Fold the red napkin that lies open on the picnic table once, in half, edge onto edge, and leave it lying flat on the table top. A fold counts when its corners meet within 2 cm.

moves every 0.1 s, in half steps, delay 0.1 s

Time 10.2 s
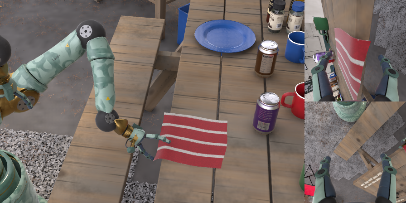C540 R426680448500600500580500560083t500450596i500549597e368663441 L512745484585550483451587510071t500542597i500460597e461683538

Lt500463494i500533498
Lt500467490i500522498
Lt500480491
hold
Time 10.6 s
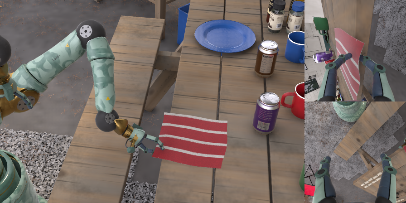C540 R426680448500600500580500560083t500450596i500549597e368663441 L512745484585550483451587510000t500503593i500492597e461683538

hold
hold
hold
hold
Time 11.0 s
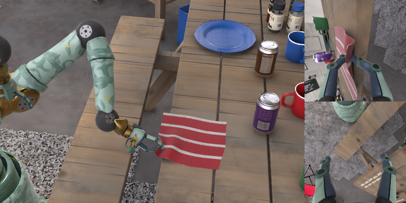C540 R426680448500600500580500560083t500450596i500549597e368663441 L512745484585550483451587510000t500497591i500491598e461683538

hold
L497496501499500502500
L502484501502500511500
L507470500506502521500
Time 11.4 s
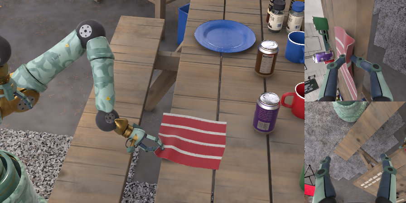C540 R426680448499600500580500560083t500450596i500549597e368663441 L512744484583553483448585511000t500497591i500491598e459681538

L508466498507502529500e474458481
L508470498507500533500e478466478
L508476498506500535500e489480481
L509482497506500535500e502498489
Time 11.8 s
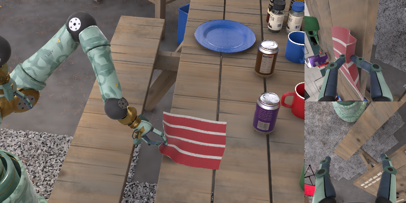C540 R426680448500600500580500560083t500450596i500549597e369663441 L514738483569571486430570515000t500497591i500490598e455674535

L507488497507500536500e517518499
L506492499509500537500e527532503
L504494501509500537500
L503494499507500536500
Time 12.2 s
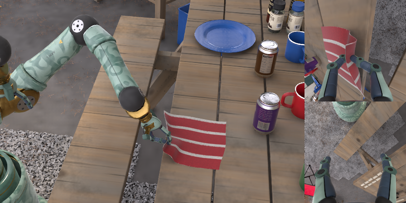C540 R426680448500600500580500560083t500450596i500549597e369663441 L516737483547588491414548518000t500496590i500490598e459679535

L504492498507500536500
L506494499507500536500
L508494498507500536500
L513492499507500536500
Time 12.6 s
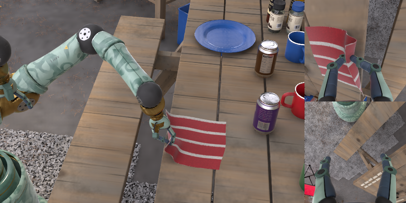C540 R426680448500600500580500560083t500450596i500549597e368663441 L517736483525597495405526520000t500496590i500490598e462682531

L528488497506500530500
L543484493504500522500
L548484493501502503500
L543484497497500483500
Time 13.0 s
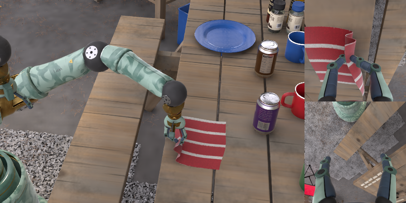C540 R426680448500600500580500560083t500450596i500549597e368663441 L525734481506600498402506521000t500496590i500490598e468689516

L529486503495500471500
L517490504494500465500
L511492502491500463500
L512494501491500463500
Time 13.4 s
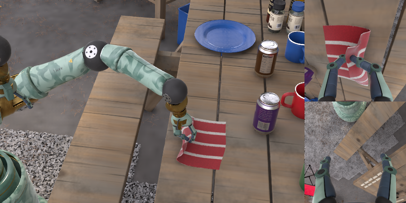C540 R426680448500600500580500560083t500450596i500549597e368663441 L531732481529595494407530520000t500496590i500490598e467686521

L518494498493500464500
L527496496492500466500
L545502489493500474500
L559510484497500483500
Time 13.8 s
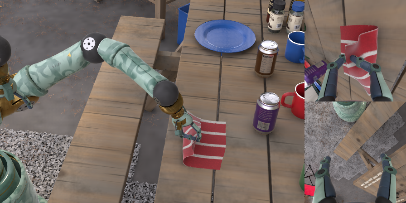C540 R426680448500600500580500560083t500450596i500549597e368663441 L538731480551585489416552518000t500496590i500490598e466686523

L552530484498500489500
L533548486498500492500
L515542481499500497500
L505526474501500503500
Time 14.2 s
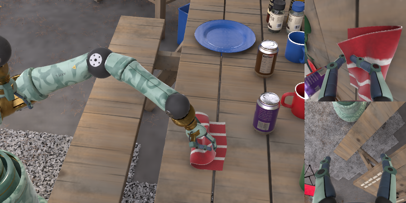C540 R426680448500600500580500560083t500450596i500549597e368663441 L547740476555583488419557517000t500496590i500490598e470693515

L498510482501500506500
L494502494
hold
hold
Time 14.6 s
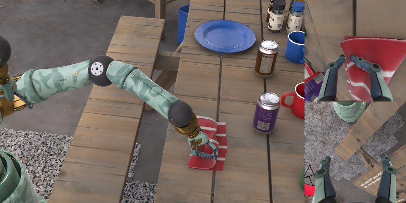C540 R426680448500600500580500560083t500450596i500549597e368663441 L547741474553584489418554518000t500496590i500490598e471695512

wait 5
L492482504499500497500
L489464509499500494500
L482450512499500494500e487468516
L474446514e482464519
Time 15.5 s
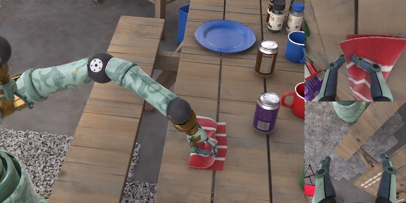C540 R426680448500600500580500560083t500450596i500549597e368663441 L546737475555583488419556517000t500496590i500490598e469691515

L464452515499500497500e481464528
L457462517e480466534
L461472515
L466482511
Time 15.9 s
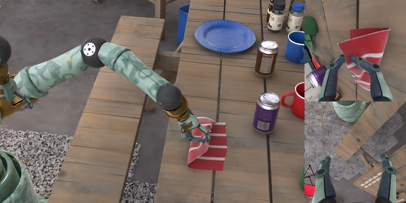C540 R426680448500600500580500560083t500450596i500549597e368663441 L539728478556582488420558517000t500496590i500490598e464683523

L479490506
hold
hold
hold
hold
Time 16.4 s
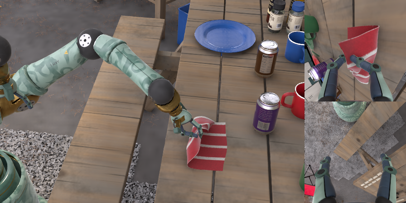C540 R426680448500600500580500560083t500450596i500549597e368663441 L536726479556582488420557517000t500496590i500490598e463682524

hold
L488492504
L479486506499500497500
L476480508499500494500
L476478508497500493500
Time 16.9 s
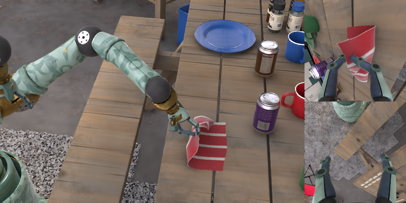C540 R426680448500600500580500560083t500450596i500549597e368663441 L534725480557581488421558517000t500496590i500490598e462680526

L477478506499500494500
L479484506501500496500
L486490503499500497500
hold
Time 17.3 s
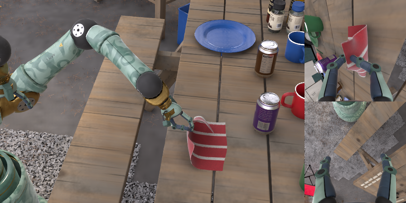C540 R426680448500600500580500560083t500450596i500549597e368663441 L530721481560579487423561517000t500496590i500490598e459677530

hold
hold
hold
hold
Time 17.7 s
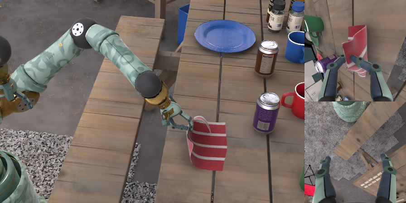C540 R426680448500600500580500560083t500450596i500549597e368663441 L530721481560579487423562517000t500496590i500490598e458677530

hold
hold
hold
L483498508
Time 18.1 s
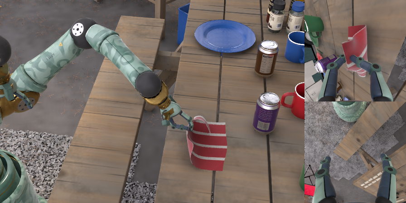C540 R426680448500600500580500560083t500450596i500549597e368663441 L530721481560579487423562517000t500496590i500490598e459677530

L467500514499500497500e493500529
L453502517499500494500e485498538
L448506516498500492500e478492533
L450516515497500486500e481496533
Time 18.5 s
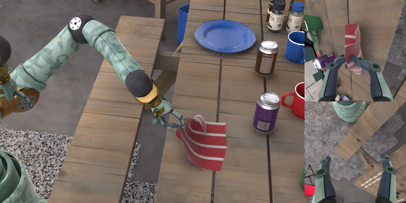C540 R426680448500600500580500560083t500450596i500549597e368663441 L523722483562577487425564516000t500496590i500490598e456676536

L455526513497500483500e491506532
L465528510497500483500e497510522
L475524505496500485500
L484514502497500491500
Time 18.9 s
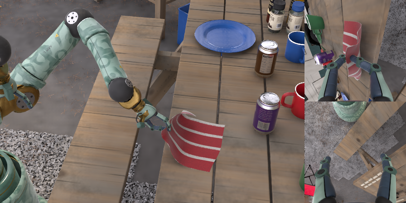C540 R426680448500600500580500560083t500450596i500549597e369663441 L514728486572568484433573514000t500496590i500490598e453677544

hold
hold
hold
hold
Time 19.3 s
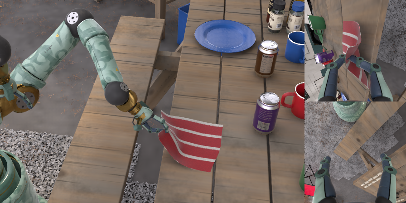C540 R426680448500600500580500560083t500450596i500549597e369663441 L514729486572567484434574514000t500496590i500490598e453677544

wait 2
L500498500
hold
L497498501
hold
L501498503
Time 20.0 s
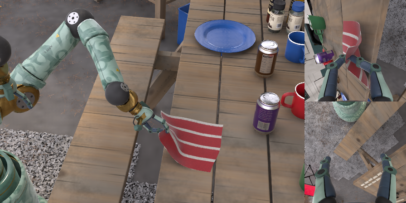C540 R426680448500600500580500560083t500450596i500549597e368663441 L514729486572567484434574514000t500496590i500490598e453677544

L520498506502508504500
L542500509503514507500
L560498507501510506500
L571494502
